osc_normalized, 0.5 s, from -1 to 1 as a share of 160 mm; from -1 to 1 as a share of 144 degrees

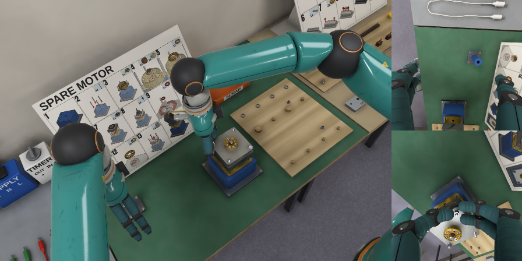R 568 -21 127, -8 -6 -99, 68 -73 -2, 7, tips 0 -13 129, 12 11 130, -12 12 131. L 596 225 172, 0 0 -100, 97 -25 0, 126, tips 0 76 146, 12 -74 147, -12 -74 147. Base. Camera 277 262 778, 44 -36 -82, -75 -65 -11

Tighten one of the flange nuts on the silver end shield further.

[-0.011, 0.012, -0.004, 0.017, 0.012, 0.205, 0.89, 0.000, 0.000, 0.000, 0.000, 0.000, 0.000, 0.000, 0.000, 0.000, 0.000, 0.000, 0.000, 0.000, 0.000, 0.000, -0.99, 0.000, 0.000, 0.000, 0.000, 0.000, 0.000, 0.000, 0.000, 0.000, 0.000, 0.000, 0.000]
